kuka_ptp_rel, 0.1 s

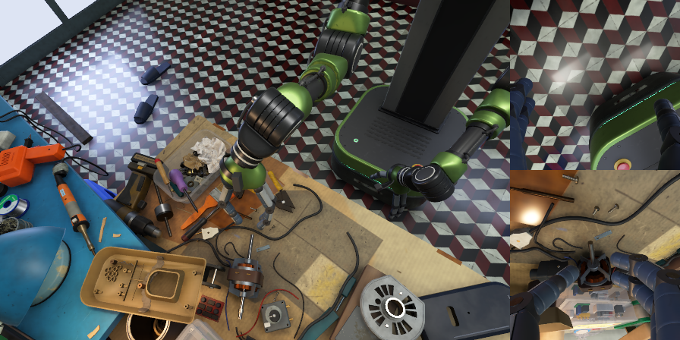R joints -9 40 76 -26 -78 -103, 797 -122 747, 41 29 -86, -51 86 5, 34, tips 0 -26 145, 12 25 147, -12 25 147. L joints -10 -3 82 41 -93 57, 400 77 388, 9 -12 -99, -60 -80 4, 126, tips 0 75 145, 12 -74 147, -12 -74 147. Torso joints 345. Camera 899 77 1299, -31 -41 -86, -61 78 -15

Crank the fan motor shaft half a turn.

R: PTP_REL {A1 1.21, A2 1.32, A3 -2.87, A4 3.25, A5 -0.16, A6 0.66}
R: GRIP(24.8)
